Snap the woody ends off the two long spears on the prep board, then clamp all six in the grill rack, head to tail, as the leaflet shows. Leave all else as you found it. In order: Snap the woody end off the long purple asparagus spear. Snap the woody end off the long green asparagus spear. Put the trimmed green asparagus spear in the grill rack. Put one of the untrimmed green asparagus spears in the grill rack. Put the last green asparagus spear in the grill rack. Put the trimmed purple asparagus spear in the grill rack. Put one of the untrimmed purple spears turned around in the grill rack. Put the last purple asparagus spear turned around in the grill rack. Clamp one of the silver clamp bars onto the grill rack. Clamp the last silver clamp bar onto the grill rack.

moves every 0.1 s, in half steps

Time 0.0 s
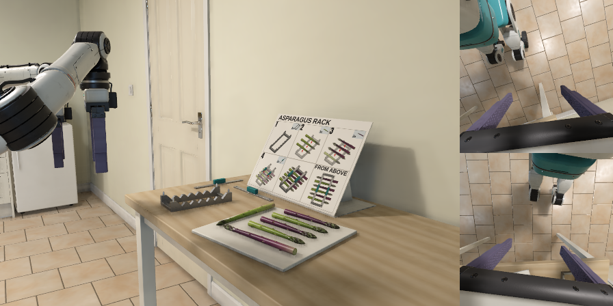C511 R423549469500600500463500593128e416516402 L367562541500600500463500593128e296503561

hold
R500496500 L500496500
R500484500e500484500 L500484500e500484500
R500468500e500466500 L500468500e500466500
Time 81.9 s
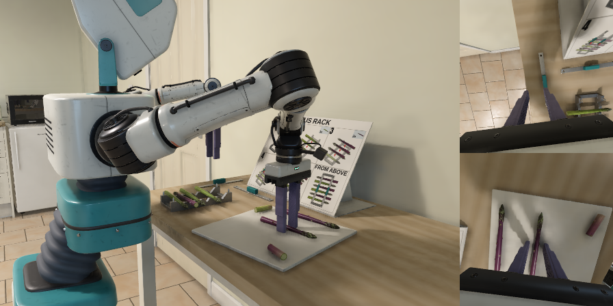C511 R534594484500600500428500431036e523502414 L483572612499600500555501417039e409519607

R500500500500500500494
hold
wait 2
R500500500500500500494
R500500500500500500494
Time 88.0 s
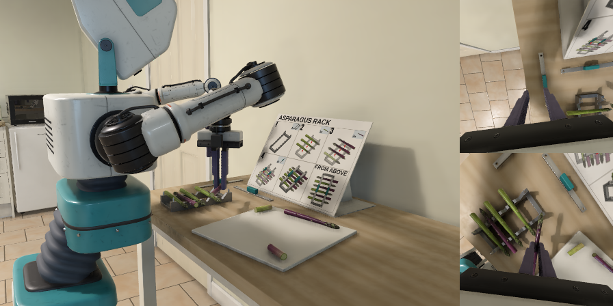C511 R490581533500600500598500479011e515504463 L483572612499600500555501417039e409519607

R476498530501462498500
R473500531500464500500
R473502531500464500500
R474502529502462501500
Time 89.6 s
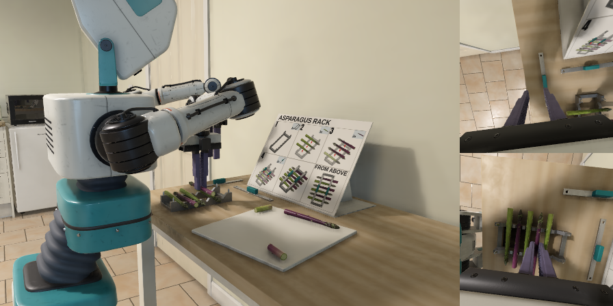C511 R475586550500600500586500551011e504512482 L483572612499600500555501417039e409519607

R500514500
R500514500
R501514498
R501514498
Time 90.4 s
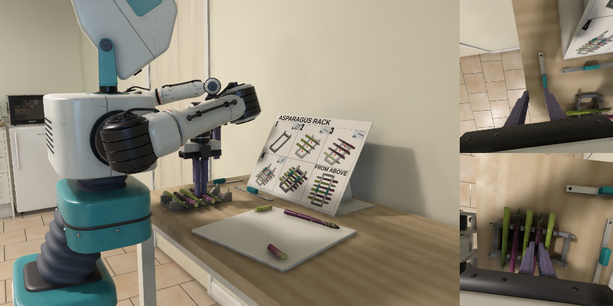C511 R475592550500600500586500551011e504514482 L483572612499600500555501417039e409519607

hold
R500500500500500500515
R500500500500500500508
hold
hold
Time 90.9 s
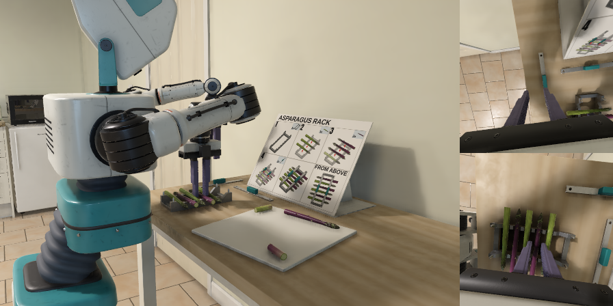C511 R475591550500600500586500551025e504514482 L483572612499600500555501417039e409519607

hold
hold
hold
hold
R500492500
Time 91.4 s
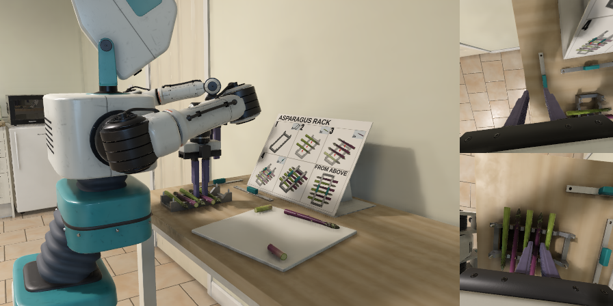C511 R475591550500600500586500551019e504514482 L483572612499600500555501417039e409519607

R500480500
R500472500
R500470500
R503474499
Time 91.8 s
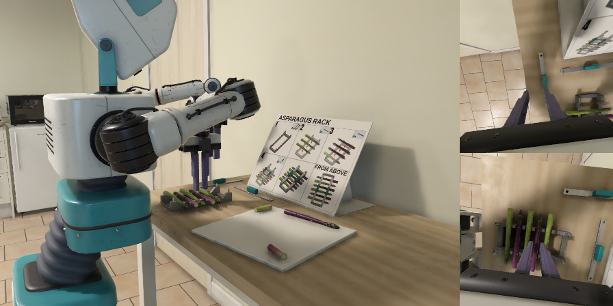C511 R475585550500600500586500551019e504512481 L483572612499600500555501417039e409519607

R500480500
R500486500
R501492498500502500500
R506496495500506500500
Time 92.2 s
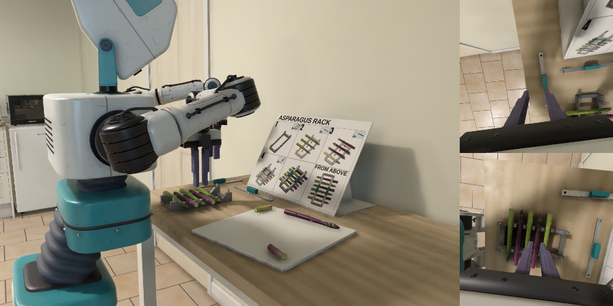C511 R475583550500600500587500550019e504510481 L483572612499600500555501417039e409519607

R511498493500510500500
R518498489500518500500
R523498486500524500505
R527498481500530500500
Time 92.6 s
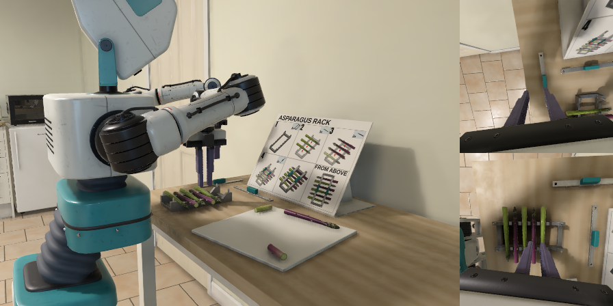C511 R479582547500600500593500536019e507509478 L483572612499600500555501417039e409519607

R532498479498534499500
R534498477498536499500e517486474
R533498475500536500500
R535498475500538500500
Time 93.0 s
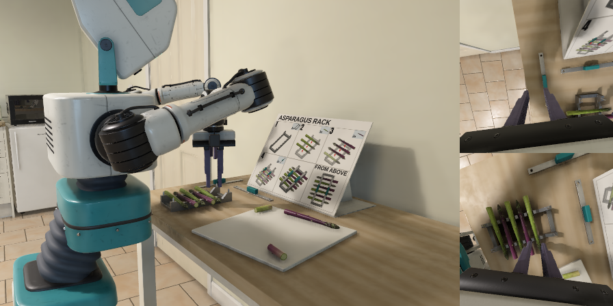C511 R487582542500600500600500509024e511507472 L483572612499600500555501417039e409519607

R534500477500538500500
R534502477500536500500
R534502477500536500500
R534500477500538500500
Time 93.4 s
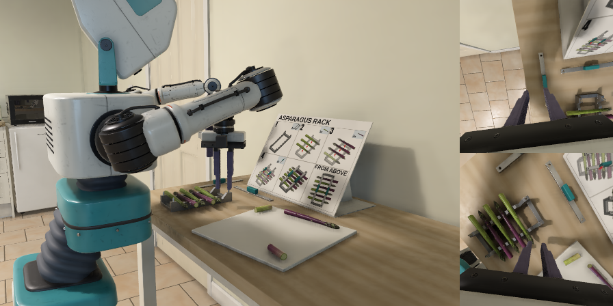C511 R494582537500600501598500480024e515506466 L483572612499600500555501417039e409519607

R534500477498538499500
R534500477498536499500
R534498479500536500505
R536500480500536500500
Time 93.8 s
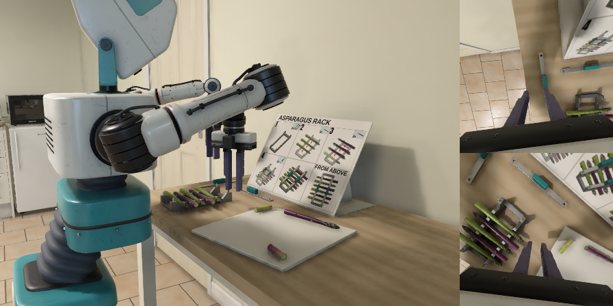C511 R502582532500600500588500452024e517505460 L483572612499600500555501417039e409519607

R536502478500536500503
R536502478500538500500
R535500475500538500500
R535498475500536500500
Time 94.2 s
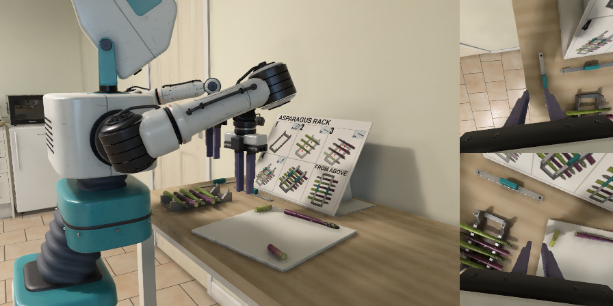C511 R510582527500600500571500429027e520504454 L483572612499600500555501417039e409519607

R534498477498536499500
R534498477498538499500e502488480
R534498477500538500500
R534498477500536500500
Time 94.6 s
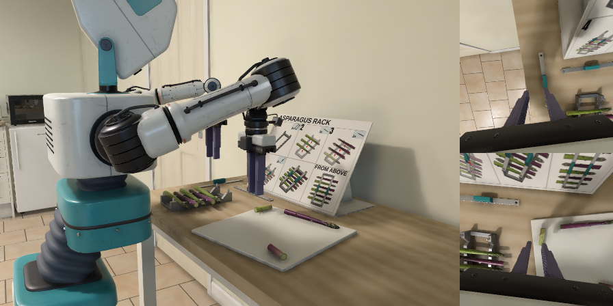C511 R518582522500600500547500412027e521502448 L483572612499600500555501417039e409519607

R534502477500536500503
R536502478500536500500
R536500478500538500504
R536500478498538499500
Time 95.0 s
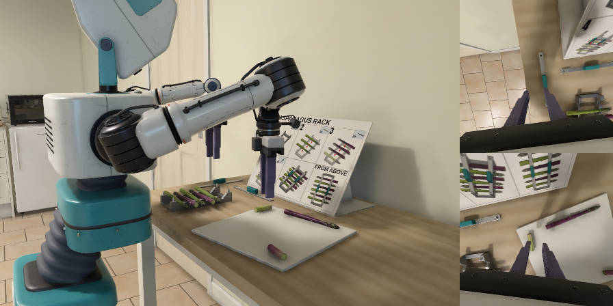C511 R526582517500600500520500402031e523502443 L483572612499600500555501417039e409519607

R534500477498536499500
R534500477500536500500
R534500477500538500500
R534500477500538500500
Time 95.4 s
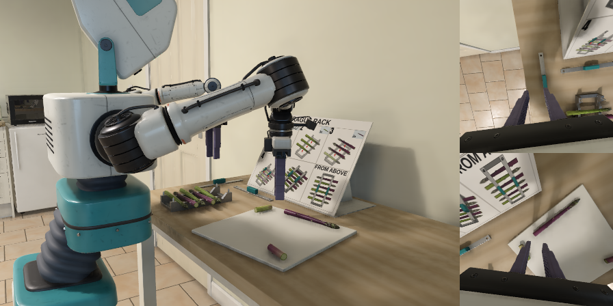C511 R534582512499600500491500400031e523502439 L483572612499600500555501417039e409519607

R533500477500536500503
R533502477500536500500
R534502477498536499500
R537502476498536499500
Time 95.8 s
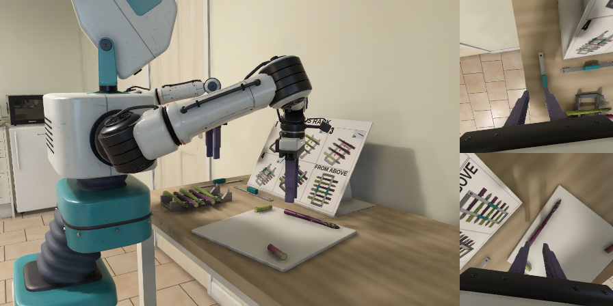C511 R541582507499600500463500407034e524502435 L483572612499600500555501417039e409519607

R537504476500536500500
R534508477501538498500
R532510479501536498500e499498491
R531510482500530500500
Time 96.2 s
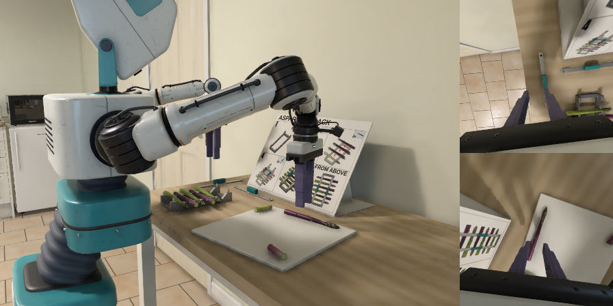C511 R549584502500600500439500421034e524503432 L483572612499600500555501417039e409519607

R526508485500526500505
R519510487500520500500
R511512491500512500500
R506512495498506499500
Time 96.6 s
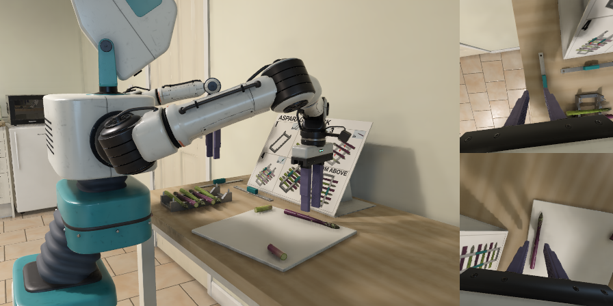C511 R553586500499600500429500429039e525504431 L483572612499600500555501417039e409519607

R503510497498504499497
R500510500
R500514500
R498518499
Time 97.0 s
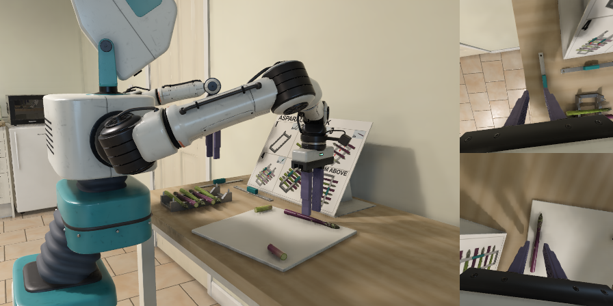C511 R553589499500600500428499430036e525505432 L483572612499600500555501417039e409519607

R497520501
R500520500
R500518500
R500512500
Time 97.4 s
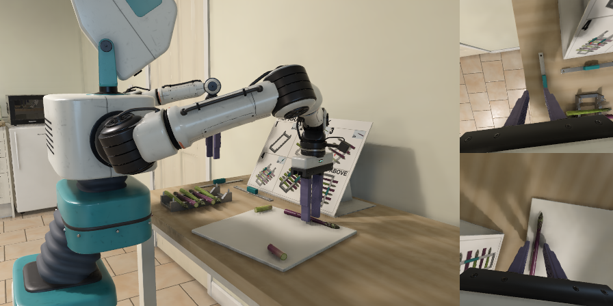C511 R553593500500600500428499430036e526507432 L483572612499600500555501417039e409519607

R500508500
hold
hold
R499500502500500500494
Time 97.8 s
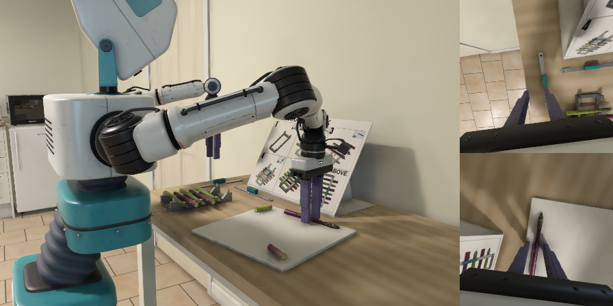C511 R553594500500600500428500430036e526507432 L483572612499600500555501417039e409519607

hold
R500500500
hold
hold
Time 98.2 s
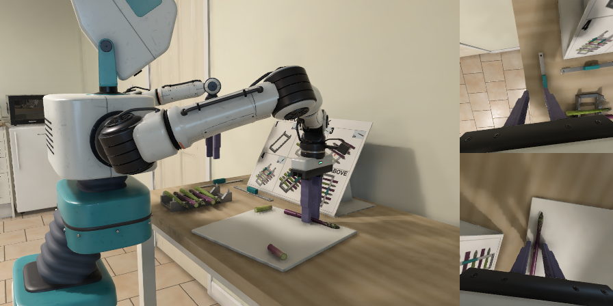C511 R553594500500600500428499430030e526507433 L483572612499600500555501417039e409519607

R502500501500500500494
hold
R500500500500500500494
hold
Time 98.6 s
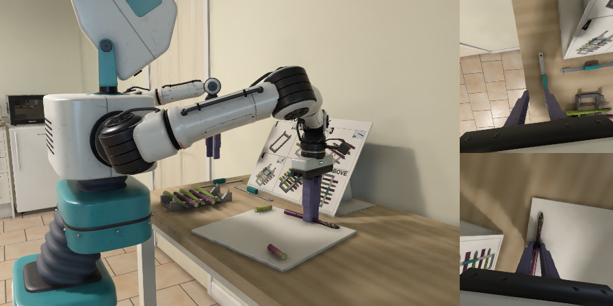C511 R553594500500600500428499430018e526507433 L483572612499600500555501417039e409519607

R500500500500500500494
hold
R500500500500500500496
hold
R500500500500500500497
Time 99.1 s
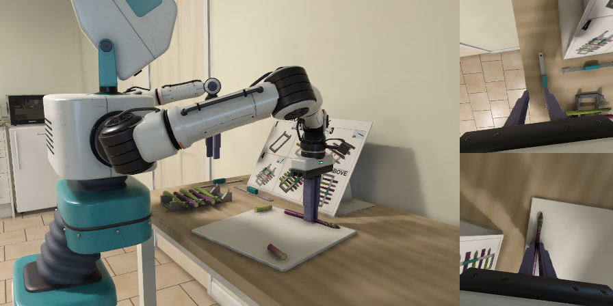C511 R553594500500600500428500430011e526507433 L483572612499600500555501417039e409519607

R500500500500500500497
R500500500500500500497
R500500500500500500497
R500500500500500500504
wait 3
R500486500
R500470500
R500458500
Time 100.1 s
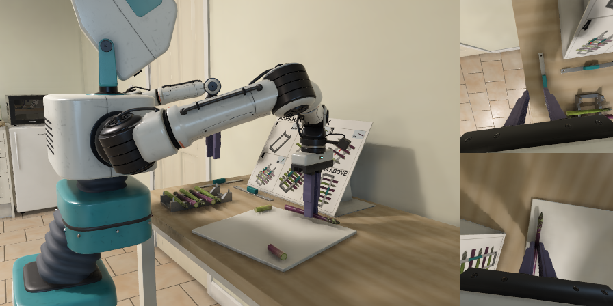C511 R553590500500600500428500430011e525506432 L483572612499600500555501417039e409519607

R500454500
R500460500
R500472500
R500482500500498500500
